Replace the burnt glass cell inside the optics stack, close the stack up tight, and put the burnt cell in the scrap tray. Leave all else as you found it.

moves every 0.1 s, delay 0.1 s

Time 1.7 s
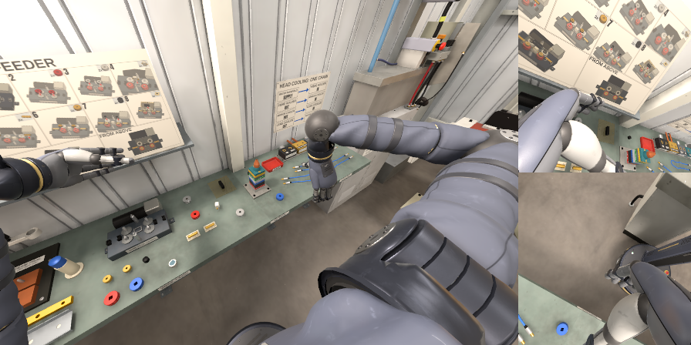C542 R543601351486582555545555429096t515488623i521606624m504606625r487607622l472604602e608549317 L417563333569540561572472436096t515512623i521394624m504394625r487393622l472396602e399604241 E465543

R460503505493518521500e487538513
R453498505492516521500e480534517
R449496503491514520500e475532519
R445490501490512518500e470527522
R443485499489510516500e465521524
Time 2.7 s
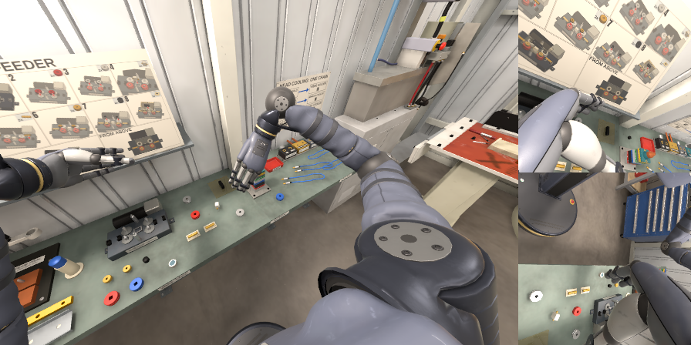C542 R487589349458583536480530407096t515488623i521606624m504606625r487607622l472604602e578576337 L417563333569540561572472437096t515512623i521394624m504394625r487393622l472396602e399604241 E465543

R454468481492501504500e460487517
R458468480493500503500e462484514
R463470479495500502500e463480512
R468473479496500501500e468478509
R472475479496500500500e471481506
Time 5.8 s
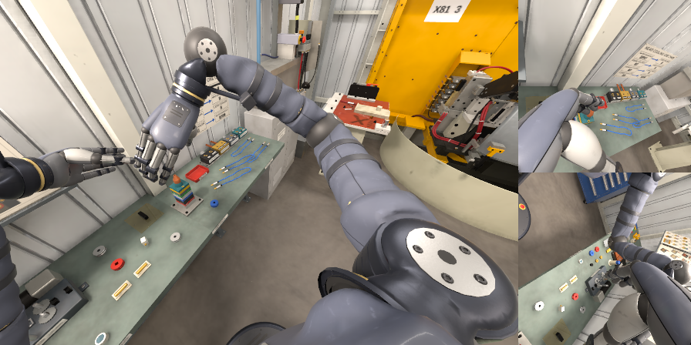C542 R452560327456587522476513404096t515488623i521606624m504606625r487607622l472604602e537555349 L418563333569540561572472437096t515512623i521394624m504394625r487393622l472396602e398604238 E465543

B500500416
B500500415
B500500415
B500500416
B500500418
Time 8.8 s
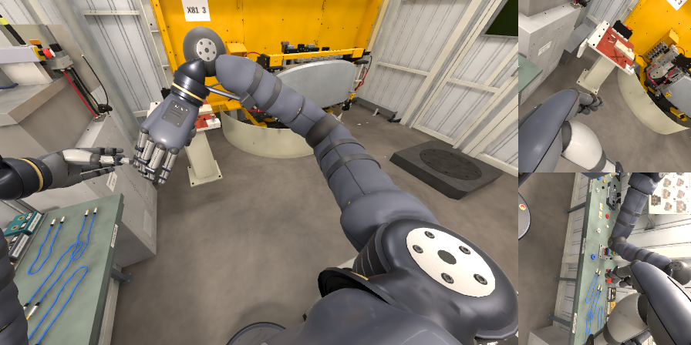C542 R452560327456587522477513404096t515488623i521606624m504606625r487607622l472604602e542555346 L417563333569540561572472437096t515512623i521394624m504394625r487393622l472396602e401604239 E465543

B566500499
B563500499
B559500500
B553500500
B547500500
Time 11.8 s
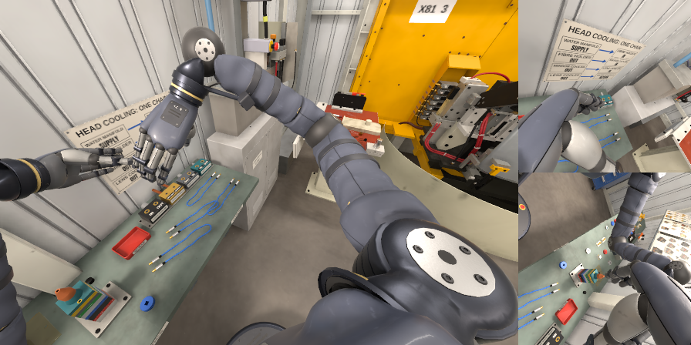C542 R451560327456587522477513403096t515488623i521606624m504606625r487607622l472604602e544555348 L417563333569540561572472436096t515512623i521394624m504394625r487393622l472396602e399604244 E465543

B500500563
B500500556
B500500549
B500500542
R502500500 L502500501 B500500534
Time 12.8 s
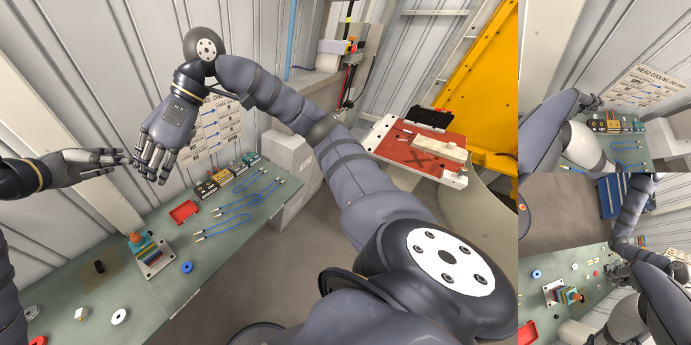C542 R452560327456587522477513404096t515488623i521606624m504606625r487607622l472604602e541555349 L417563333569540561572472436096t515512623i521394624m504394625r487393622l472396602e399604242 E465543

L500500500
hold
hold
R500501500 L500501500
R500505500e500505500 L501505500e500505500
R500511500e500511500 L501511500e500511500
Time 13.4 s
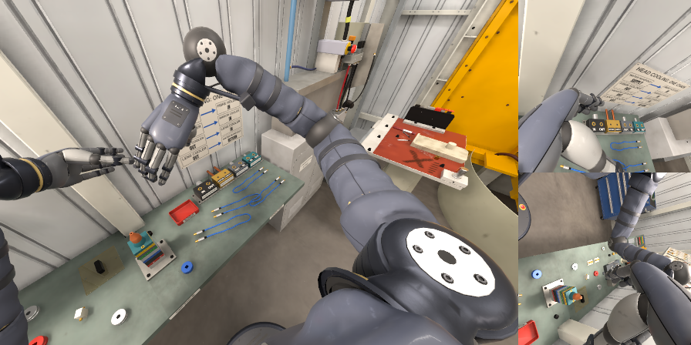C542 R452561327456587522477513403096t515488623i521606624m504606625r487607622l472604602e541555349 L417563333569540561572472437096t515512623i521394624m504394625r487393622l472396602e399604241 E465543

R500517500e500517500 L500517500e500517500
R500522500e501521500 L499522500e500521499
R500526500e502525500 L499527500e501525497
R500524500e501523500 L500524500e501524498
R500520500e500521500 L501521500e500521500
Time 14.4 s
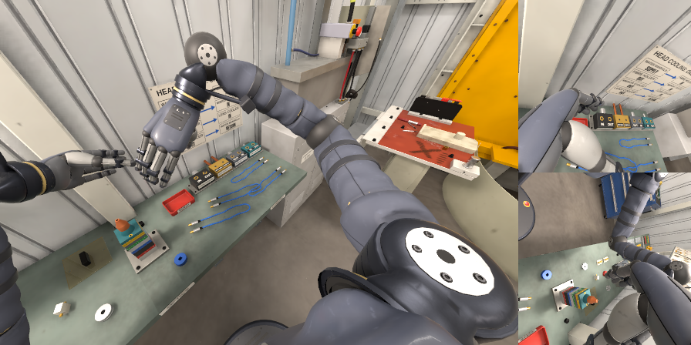C542 R452562327456587522477513403096t515488623i521606624m504606625r487607622l472604602e541556349 L417565333569540561572472437096t515512623i521394624m504394625r487393622l472396602e399605241 E465543

R500520500e500520500 L500520500e500520500
R500520500e500520500 L500520500e500520500
R500520500e500520500 L500520500e500520500
R500519500e500520500 L500520499e500520500
R500519500e500520500 L500519499e500520500
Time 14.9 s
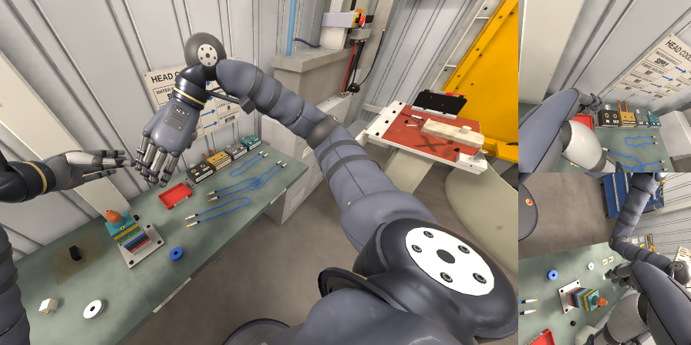C542 R452562327456587522477513403096t515488623i521606624m504606625r487607622l472604602e541556349 L417565333569540561572472437096t515512623i521394624m504394625r487393622l472396602e399605241 E465543

R500516499e499518500 L500516500e499518502
R500511499e498514500 L500511500e498513504
hold
hold
hold
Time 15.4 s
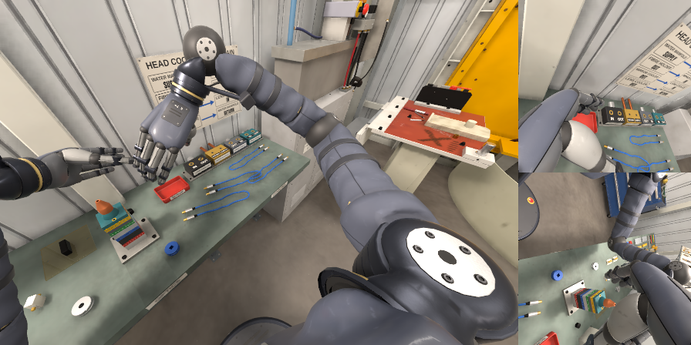C542 R452560327456587522477513403096t515488623i521606624m504606625r487607622l472604602e540555348 L417563333569540561572472437096t515512623i521394624m504394625r487393622l472396602e399604241 E465543

hold
hold
E502500
E516500
E542499
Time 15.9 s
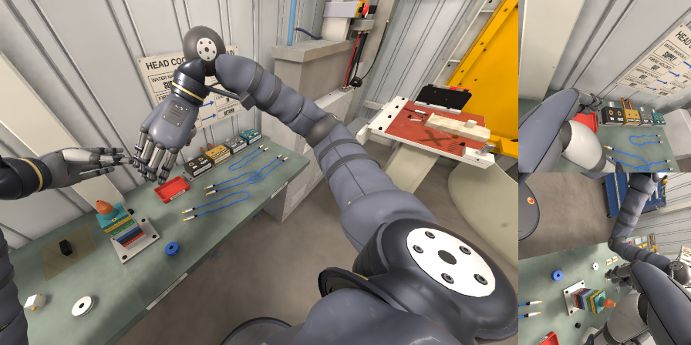C542 R452560327456587522477513404096t515488623i521606624m504606625r487607622l472604602e541555348 L417563333569540561572472436096t515512623i521394624m504394625r487393622l472396602e399604242 E466543

E575499
E606498
E630498
E645498
E647498
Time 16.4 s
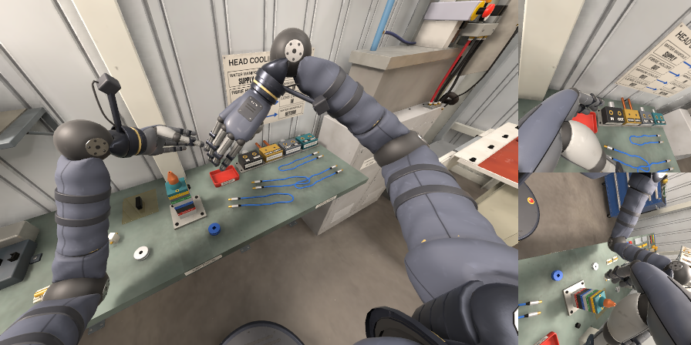C542 R494560338468587538441513420096t515488623i521606624m504606625r487607622l472604602e584555323 L465563357587540529541472413096t515512623i521394624m504394625r487393622l472396602e411604280 E489542

E637498
E616499
E585499
E550499
hold
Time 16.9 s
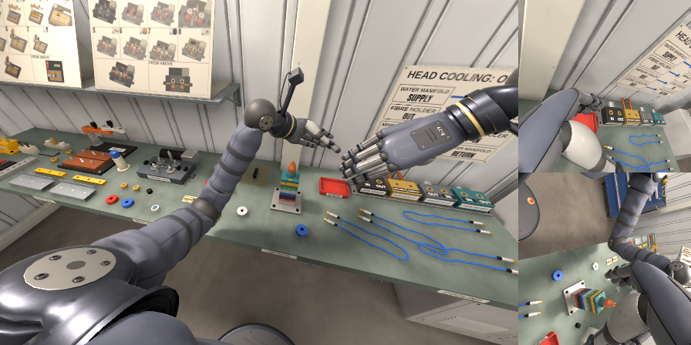C542 R564561317500587549404513476096t515488623i521606624m504606625r487607622l472604602e624556248 L554563350585540466476472407096t515512623i521394624m504394625r487393622l472396602e464604325 E528542

hold
hold
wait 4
Rr500498500
Ri501500500m501500500r500475500l501490505
Ri502500500m502500500r501445484l504460505
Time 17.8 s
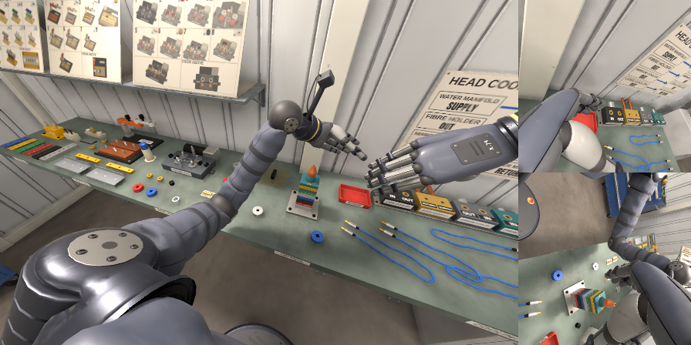C541 R571561311504587549402513484096t515488623i521606624m504606625r487606622l472604602e625556238 L564563345582540460469472409096t515512623i521394624m504394625r487393622l472396602e472604328 E533542

Rr502440459l507438484
Ri502500500r502461446l506447457
Rr502487462l503475456
Rl500497472
Rr500500495l500501493
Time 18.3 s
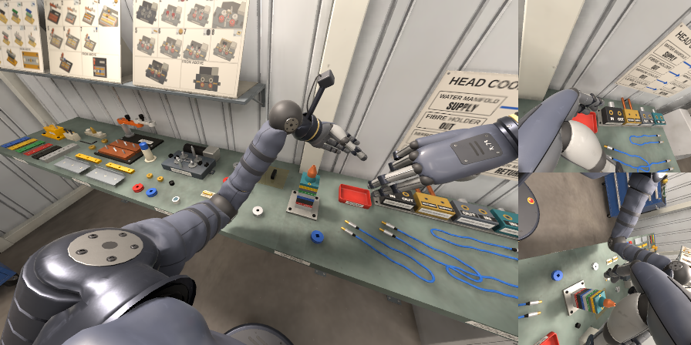C541 R571561311504587549402513484096t515488623i524605624m506606625r490540571l479537570e625556238 L564563345582540460469472409096t515512623i521394624m504394625r487393622l472396602e472604328 E533542

Rr500500498l501500498
Rl501500498 Lr500503501
Li501500500m501500500r500525500l501510505
Li502500500m502500500r501555484l504540505
Lr502559458l507562484
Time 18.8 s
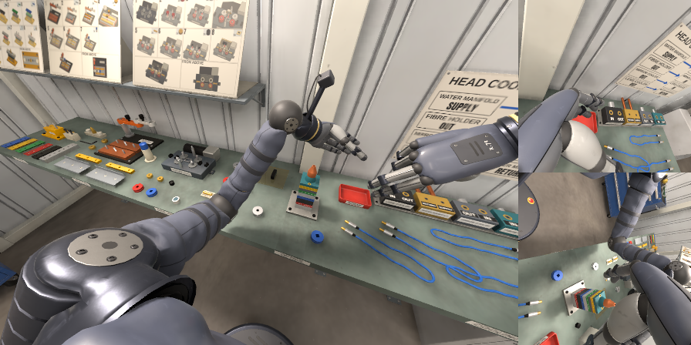C541 R571561311504587549402513484096t515488623i524605624m506606625r490540566l479539560e625556238 L564563345582540460469472409096t515512623i522395624m504394625r487409623l472401605e472604328 E533542

Li502500500r502539446l506553457
Lr502514465l503525456
Lr501502487l500503472
Lr500500498l500499493
R499501501t500505501i500493501m500495500 L498501500501501501500t500496501i500507501m500505500r500499496l500499496
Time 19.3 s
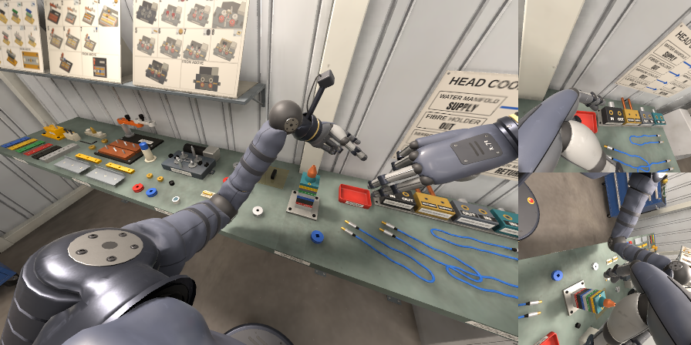C541 R571561311504587549402513484096t515488623i524605624m506606625r490540566l479539560e625556238 L564563345582540460469472409096t515512623i524395624m506394625r490461570l478461562e472604328 E533542

R496502506498502501500 L490508501504502506500
R493503511496504501500m500495500 L479514502506504512500t500496501m500505500
R489504517495506502500t500503501m500499500 L466515503508505516500t500496501m500501500r500500499
R486504520494507502500t500509502i500497501m500497501r500500499l500500499 L456512502510505517500t500489502i500504501m500504500r500500498l501500499
R484503523493508502500t500502500i499500500m501500500r500501500 L451507501510505514500t500498500i500501500m501500500r500500499l501500500
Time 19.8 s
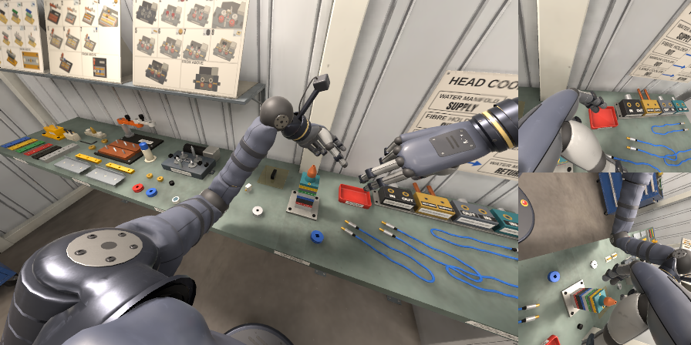C541 R568563317505590543401510490091t515493624i524598625m506601625r490540566l479539560e623555242 L552570346571558460468476408091t515507624i524402625m506399625r490460566l478461560e465602331 E533542

R483502525492509503500t500506501i500497500m500497500r500500499 L449501500508504512500t500493501i500503500m500504500r500500499l500500499e455485511
R482501527492509503500t500511501i500494501m500494500r500500497l500500498 L447497499507503509500t500504499i500498499m500501500r500500501l500500501e446480509
R482501527492509503500t500498500i500502500m500499500r500500501l500500501 L447494499506502506500m500501500e439478504
R482502526492509503500t500494499r500500501l500500501 L447493499505502502500i500497500e441485495
R483503526492509503500 L447493500504501498500e446496485
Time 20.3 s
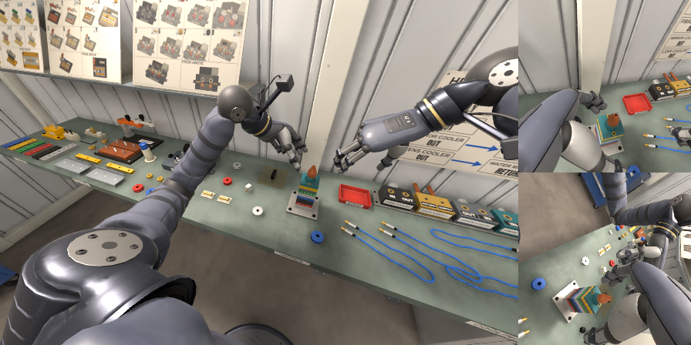C541 R559564330505596528400504505080t515501626i524596626m506597626r490540565l479539559e614551255 L524570346558574467467484407087t515504625i524402625m506402625r490460566l479461560e440594335 E533542

R483504526493509503500 L449499503502500492500e448513471
R483507525493509503500 L455507507500500486500e457530457
R483509524493508502500 L473521512498499479500e481552446
R484511524493508502500 L493535517497498474500e506564439
R486514523493508503500 L511544520495498475500e523560443
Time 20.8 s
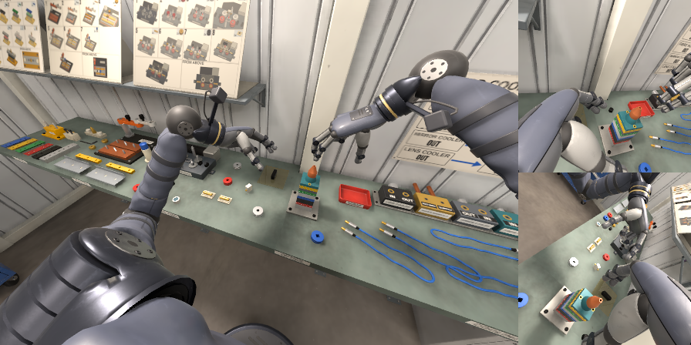C541 R549567343504599512402501521088t515495625i523599626m506599626r490540566l479539560e602549268 L504574350575558468465494406089t515505624i524401625m506402625r490460567l479461560e417605317 E533542

R488516521494507503500 L521545521495498478500
R489515517495506502500 L524541518496498482500
R491513513496505501500 L523536515496499485500
R492511510497503501500 L522531512497499487500
R495510508498503501500 L520526510498499489500
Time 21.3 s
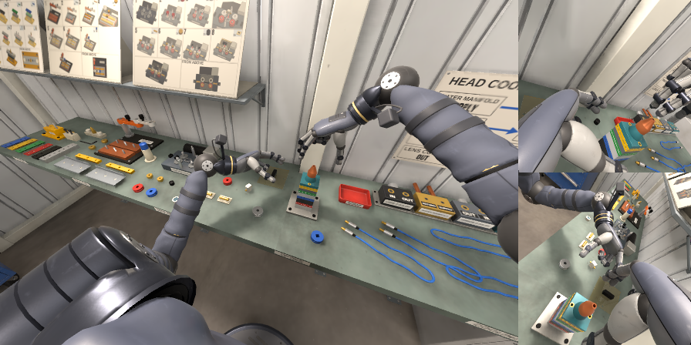C541 R543575352501600501405500532089t515495625i523599626m506599626r490540566l479539560e591549275 L515594360591525467466499406089t515505624i524401625m506402625r490460567l479461560e431627294 E533542

R498506505 L513516506
L505505502499500498500
hold
hold
hold
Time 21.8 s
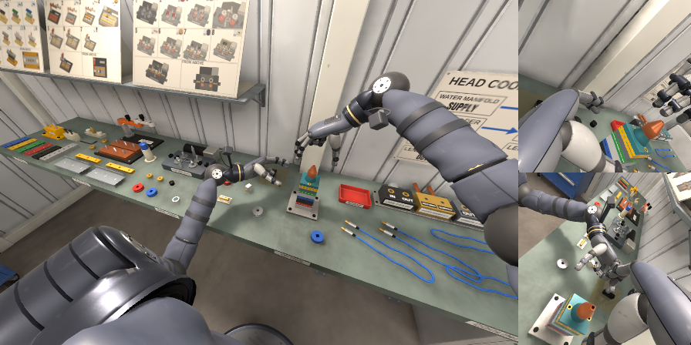C541 R542577354500600500406500534089t515495625i523599626m506599626r490540566l479539560e588550277 L519599362593517467466500406089t515505624i524401625m506402625r490460567l479461560e438631290 E533542

hold
R500510499t500504500i500496500m500496500 L510504496t500495500i500505500m500505500
R499520499 L520507491
R500528499m500496500 L528509488i500504500m500505500
R501531499t500503500i500497500m500495500 L531510487t500496500i500504500m500504500
R500529499t500503500i500497500 L530508488t500495500i500502500r500500499l500500499e520506491
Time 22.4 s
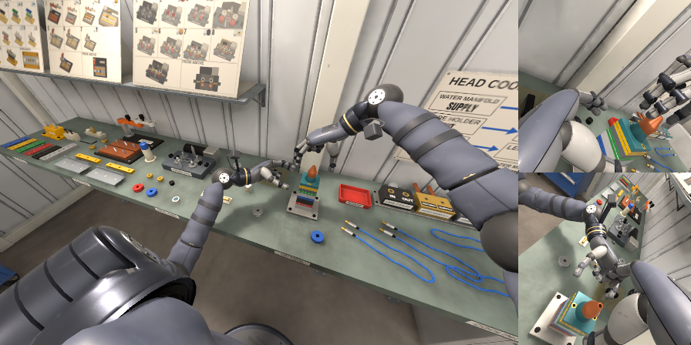C541 R542585353500600500406500534081t515499625i523595626m506595626r490540566l479539560e589555276 L526602359593517466466500406079t515500625i524406626m506407625r490460567l479461560e441632288 E533542

R499524499t500503500i500497500 L526505490t500481500i499509500m500509499r500500497l500500498e518504494
R500520499t500499500i500501500m500500499 L523504491t500495500i500502500m500503500r500500499l500500499e507501499
R500518500t500509500i500496500m500495499r500500499l500500499 L519504493t500503500m500499500r500500501e498499503
R500511500t500501500i500498500m500499500r499500500l501500500 L511502496t500509500l500500501e497499503
Rt500509500i500496500m500495500r500500499l500500499 Li500498500r500500501
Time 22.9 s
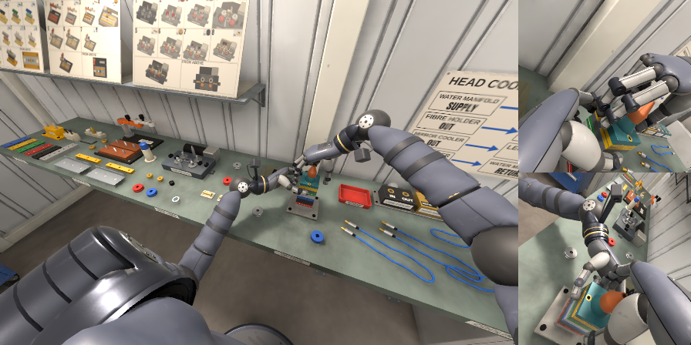C541 R542598353500600500406500534074t515502625i523592626m506590625r490540566l479539560e591562275 L540605354593517466466500406064t515491625i523411626m506412625r490460565l478461559e447633287 E533542

Rt500497500i501500500m500502501r500500501l500500501 Li500499500
Rt500498499m500502500
hold
R500500500
Rt500505500i500497500m500495500 Lt500497500i500504500m500505500
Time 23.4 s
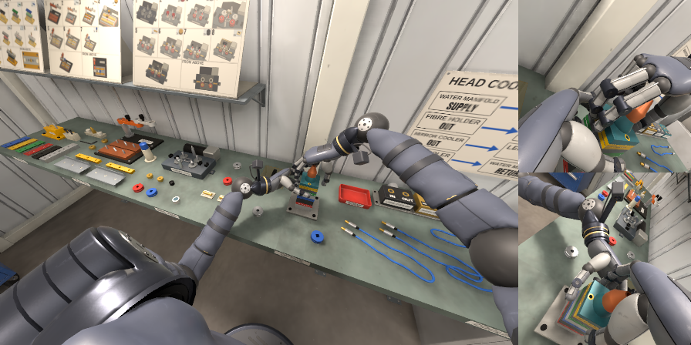C541 R542598353500600500406500534070t515504624i524589626m506590625r490540566l478539560e591562275 L541605353593517467466500406072t515497625i524410626m506410625r490460566l478461559e447633287 E533542

Rt500506500
Rt500506500m500495500 Li500504500m500505500
Rt500505500i500497500m500495500 Lt500497500i500504500m500505500
Rt500505500i500497499m500495500 Li500504500m500505500
Ri500496499m500495500 Lt500497500i500504500m500505500
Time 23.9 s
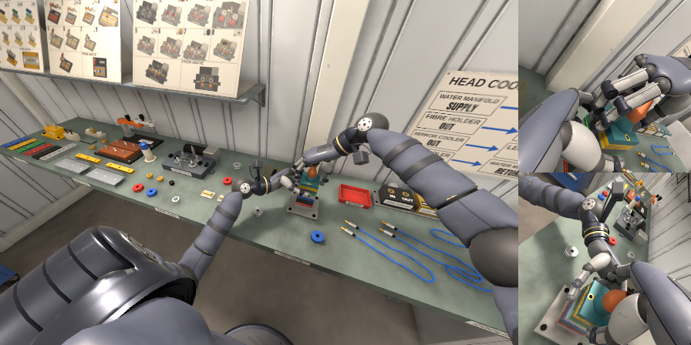C541 R542598353500600500406500534060t515510624i524586626m506584625r490540566l478539560e591562275 L541605353593517467466500406064t515494625i524415626m506416625r490460566l478461559e447633287 E533542

Rt500499500i500495500m501500500 Lt500497500i500504500m500499500
Ri500494500m500501500 Lt500497500i500505500m500499500
Rt500509499i499495500m500495499r500500499l501500499 Lt500497500i500499500
Rt502531494i498485498m499484496r500500497l501500498 Lt500497500i500499500
Rt504549484i498475495m499475493l501500497 Lt500497500
Rt505554478i498471493m499473491r500500497 Lt500496500
Rt506554478i498469493m499471491r500500497l501500497
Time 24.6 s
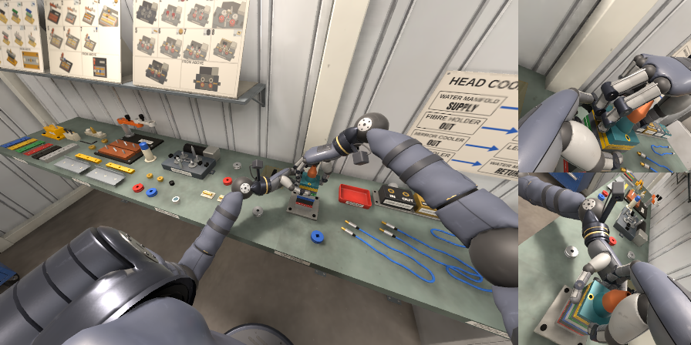C541 R542598353500600500406500534052t515514624i524581625m506581625r490540564l479539558e591562275 L541605353593517467466500406057t515489625i524417626m506416625r490460566l478461559e447633287 E533542

Rt506554477i497469492m499471490r500500497 Lt501481497i499510499m500510498r500500498l501500499
Rr500500497l501500497 Lt503461489i498521497m499520495r500500497l501500497
Rr500500497 Lt505447478i498529493m499528491
Rl500500498 Lr500500497
Rr500501497l500501498 Lt506447476i498531492m500529490r500500497l500500498
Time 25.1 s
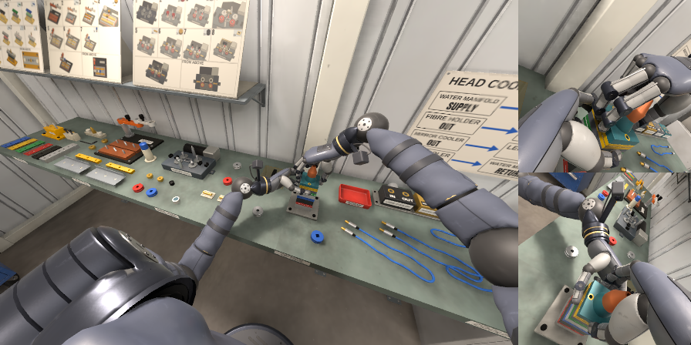C541 R542598353500600500406500534051t515515624i524581625m506581625r491540559l480539554e591562275 L541605353593517467466500406051t515485625i524419625m506418625r490460563l479461557e447633287 E533542

Ll501500498
Lr500500497l501499498
Rr499501499l500501499 Lr500500497l500499498
hold
Lr500499497l500500498
Rr500502499l500501499
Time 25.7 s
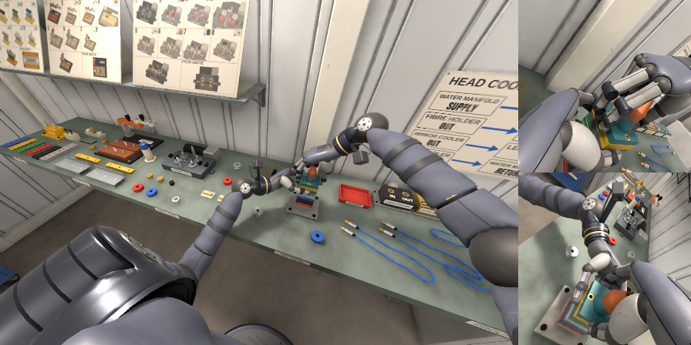C541 R542598353500600500406500534051t515515624i524581625m506581625r490541557l479541552e591562275 L541606353593517467466500406051t515485624i524419625m507419625r490460558l479460553e447633287 E533542

Ll500499498
hold
Lr499499499
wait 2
L500503500r500498499
L501506500
R500497500 L501507500
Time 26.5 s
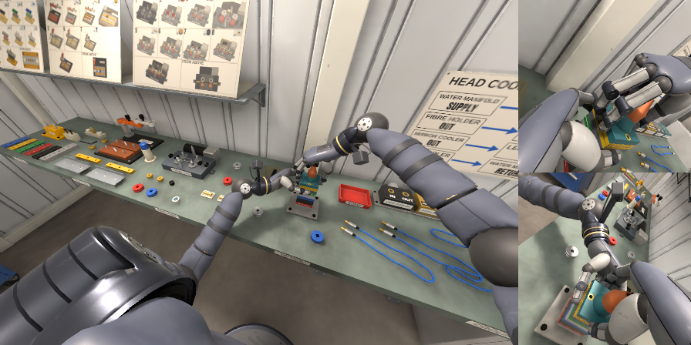C541 R542598353500600500406500534051t515515624i523581625m506581625r490543556l478542551e591562275 L541606353593517467466500406051t516485624i524419625m508419625r490457556l478458551e447633287 E533542

R500493500 L501507500
R500491500
R500489500
R500492500
R500492501
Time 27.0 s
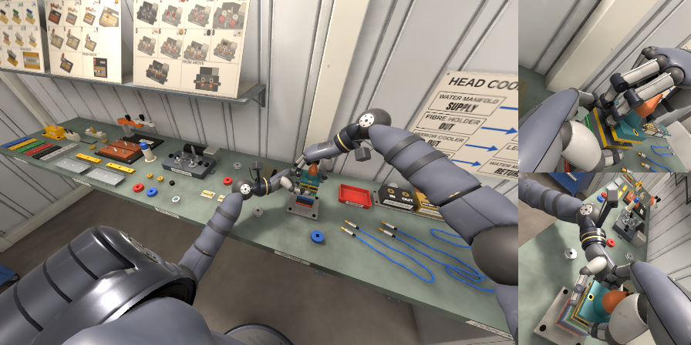C541 R542595353500600500406500534051t515514624i523581625m506581625r490543556l478542551e591561275 L541606354593517467466501406051t518485624i525419625m508419625r490457556l478458551e447633287 E533542

R500487501 L501504500
R501483500 L500502500
R501480500 L500499500
R500480500 L500498500
R499487500 L499498500
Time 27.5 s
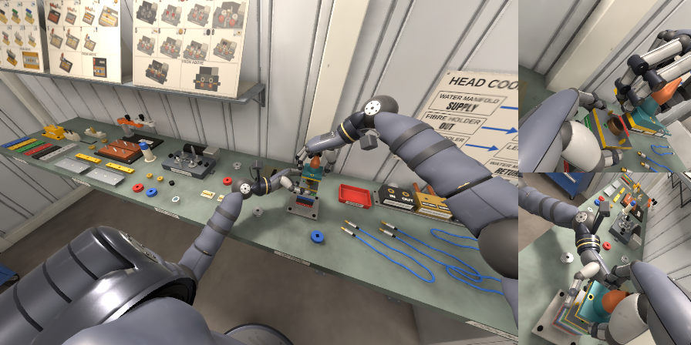C541 R542587353500600500406500534051t515514624i523581625m506581625r490543556l478542551e590557275 L541606353593517467466500406051t517485624i525419625m508419625r490457556l478458551e446633287 E533542

hold
hold
R512499492502502500500t505552479i498471494m500473492 Lt503457486i498523496m498522494
R524498484504505499500t504546484i498475495m500477493 Lt501484498i499508500m499508499
R535498477506508499500t503541487i498477496m500479495 Lt500501500i500499500m500499500
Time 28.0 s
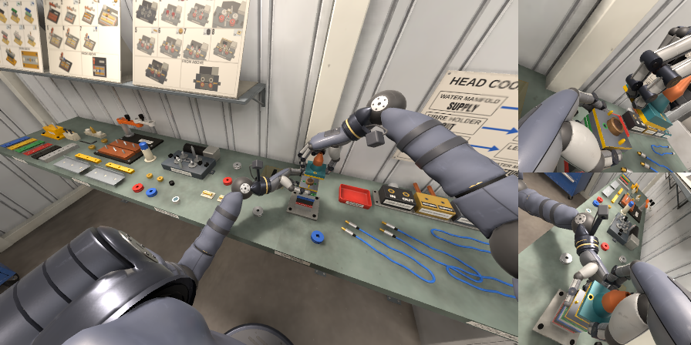C541 R545585351501600502407500536051t515514624i524581625m506581625r490543556l478542551e593555274 L541606353593517467466500406051t516486624i524419625m507419625r490457556l478458551e447633287 E533542

R539498474506509499500t503538489i498479496m499480495 Lt500502500i500498500m501498500
R542497472506509499500t502536490i499480496m499481495 Lt500502500i500497500m501497500
R543497471507509499500t502534491i499481497m500482496 L498499500t501503500i500496500m501496500
R544498471507510499500t502533492m500483496e536503452 L488496504501500500500t500513499i500489500m500489500r500502504l500501501
R544498471506510499500i498482497e531500452 L477492508502500501500t500513499i500487500m499487500l500502505
